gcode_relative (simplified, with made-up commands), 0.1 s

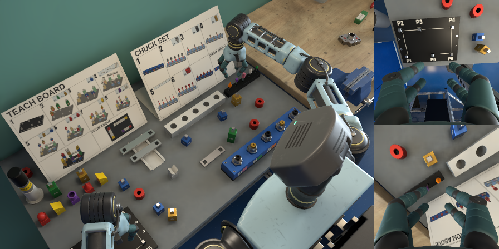R 602 -352 118, 0 0 -100, 54 84 0, 32, tips 18 -24 131, 19 24 131, -19 24 131, -19 -24 131. L 308 366 188, -1 -1 -100, -6 -100 1, 44, tips 19 30 131, 19 -30 131, -19 -29 131, -19 30 131. Base. Camera -24 403 1119, 44 -37 -82, -64 -77 0

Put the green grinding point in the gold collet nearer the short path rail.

T1 G91 G1 X-0.3 Y-0.7 Z-0.2 A0.0 B0.0 C0.0 S32.4
T2 G91 G1 X-0.1 Y-1.0 Z0.3
M100 (base) 0.0 -19.7 0.0
